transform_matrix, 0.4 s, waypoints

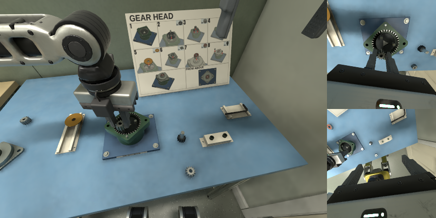R 311 -140 333, 0 0 -100, 0 -100 0, 110. L 325 113 104, 0 0 -100, -8 -100 0, 26. Base. Camera 118 -1 390, 66 0 -75, -1 -100 0
right matrix: 1.000 0.000 0.000 0.311 0.000 -1.000 0.000 -0.140 0.000 0.000 -1.000 0.333; gripper: 0.110
left matrix: 0.996 -0.084 0.000 0.325 -0.084 -0.996 0.001 0.113 0.000 -0.001 -1.000 0.104; gripper: 0.026
base: 0.000 0.000 0.000

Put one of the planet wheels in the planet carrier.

left matrix: 0.997 -0.076 0.000 0.325 -0.076 -0.997 0.001 0.113 0.000 -0.001 -1.000 0.095; gripper: 0.016
